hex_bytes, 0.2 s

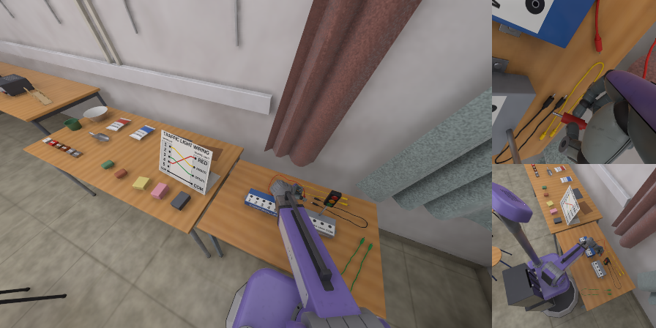R 335 818 461, 92 31 -25, -2 65 76, 0, tips 18 36 104, 19 58 104, 7 33 70, -8 29 64, -17 30 57. Base. Head 23 49. Camera 926, 0 75 66, 100 0 0

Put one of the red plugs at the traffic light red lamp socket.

87B79884C88A86B9ADFFF800800800800800800800800800800800800800800800800800800800800
